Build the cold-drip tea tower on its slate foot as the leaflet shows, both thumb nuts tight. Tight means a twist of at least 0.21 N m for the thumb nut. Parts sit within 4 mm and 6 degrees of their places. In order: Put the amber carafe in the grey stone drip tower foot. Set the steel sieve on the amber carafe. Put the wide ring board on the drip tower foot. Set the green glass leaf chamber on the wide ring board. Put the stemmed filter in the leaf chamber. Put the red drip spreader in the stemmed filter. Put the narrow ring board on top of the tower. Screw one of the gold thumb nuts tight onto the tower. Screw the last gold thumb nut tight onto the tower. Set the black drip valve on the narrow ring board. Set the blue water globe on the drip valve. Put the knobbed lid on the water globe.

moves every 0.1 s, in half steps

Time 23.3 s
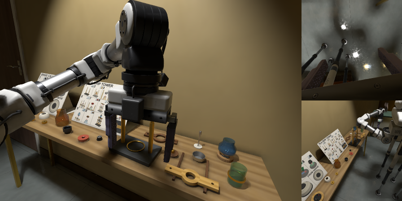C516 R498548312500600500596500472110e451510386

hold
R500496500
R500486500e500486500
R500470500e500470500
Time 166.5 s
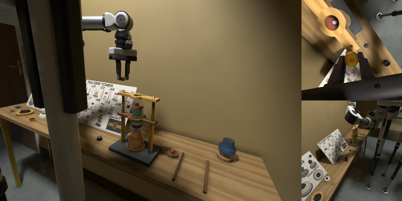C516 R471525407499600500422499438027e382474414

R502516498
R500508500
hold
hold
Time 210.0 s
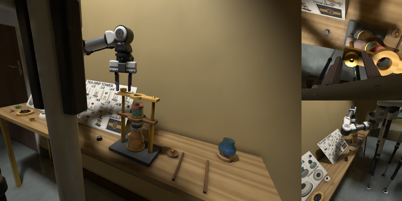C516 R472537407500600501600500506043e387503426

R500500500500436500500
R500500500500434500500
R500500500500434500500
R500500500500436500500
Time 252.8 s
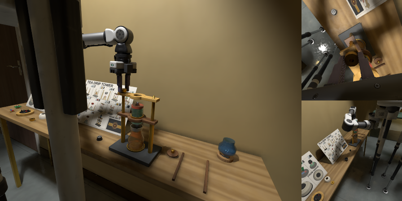C516 R472538407500600501571499571028e384492422

hold
hold
hold
R500500500500518500500
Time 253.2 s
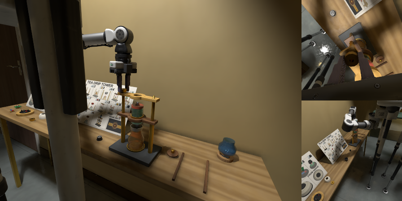C516 R472538407500600501573499568028e384493422

R500500500500546500500
R500500500500568500500
R500500500500576500500
R500500500500578500500
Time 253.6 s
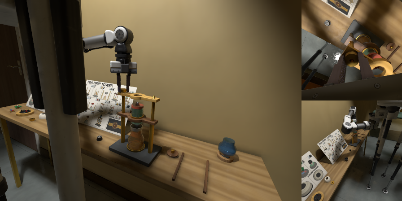C516 R472538407501600500596499526028e385499424

R500500500500578500500
R500500500500578500500
R500500500502578500500
R500500500502578500500
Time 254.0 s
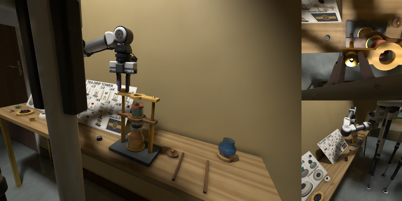C516 R472538407501600501596499471028e388506427

R500500500500578500500
R500500500500578502500
R500500500500578502500
R500500500500578500500
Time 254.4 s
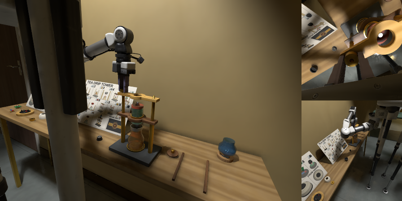C516 R472538407500600500566500425028e391513428

R500500500500578500500
R500500500500578500500
R500500500500562500500
R500500500500532500500
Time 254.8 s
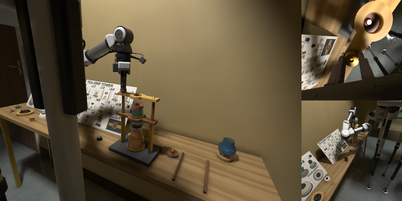C516 R472538407500600500524500403028e394520430

hold
hold
R500500500500500500515
hold
hold
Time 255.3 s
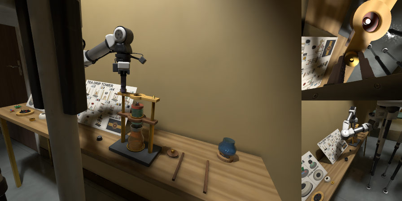C516 R472538407500600500523500403036e394520430

hold
hold
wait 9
R500500500500486500500
R500500500500462500500
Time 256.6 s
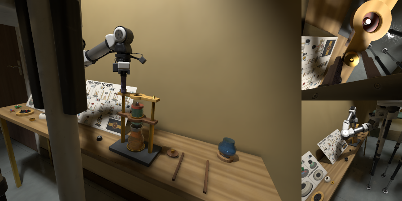C516 R472538407501600500526500403043e394520430

R500500500500442500500
R500500500500436500500
R500500500500436500500
R500500500500436498500
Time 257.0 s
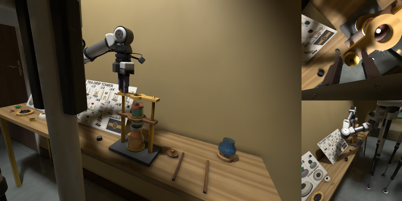C516 R472538407500600500564500423043e392515429

R502500500500434498500
R502500500498434498500
R500500500498436500500
R500500500500436500500
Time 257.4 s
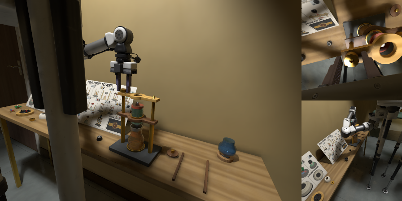C516 R472538407501600500592499460043e389509427

R500498500500436500500
R500498500500436500500
R500500502500434500500
R500500500500434498500
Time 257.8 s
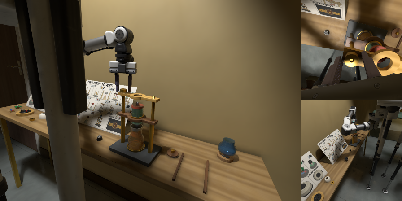C516 R472538407500600501600500506043e387503426

R500500500500436498500
R500500500500436500500
R500500500500436500500
R500500500500436500500
